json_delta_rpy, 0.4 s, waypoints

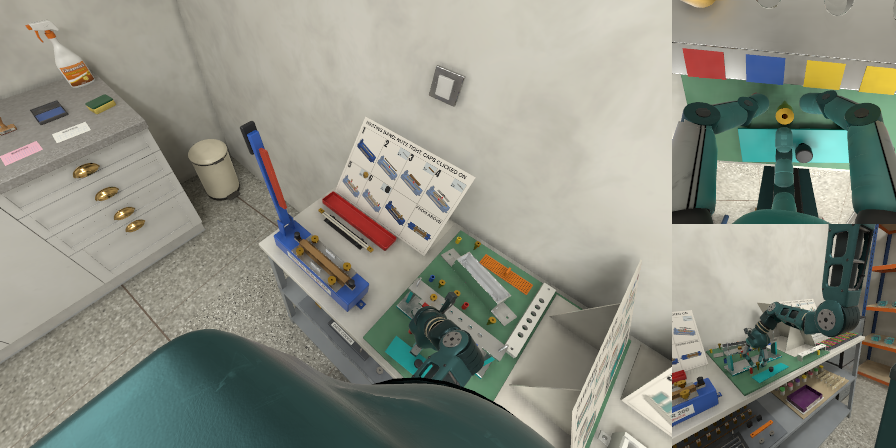R 420 61 53, 16 2 -99, -41 -91 -8, 35, tips 0 -25 152, 22 13 152, -22 13 152. Base. Head 45 53. Camera 82 52 884, 42 42 -80, 71 -70 0

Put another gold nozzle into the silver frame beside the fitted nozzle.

{"arm": {"position": {"x": 0.0, "y": -0.4, "z": 0.3}, "grip": 0.17, "thumb": {"thumb_x": 0.0, "thumb_y": 5.6, "thumb_z": 0.0}, "index": {"index_x": -5.3, "index_y": -2.7, "index_z": 0.0}, "middle": {"middle_x": 5.3, "middle_y": -2.7, "middle_z": 0.0}}}
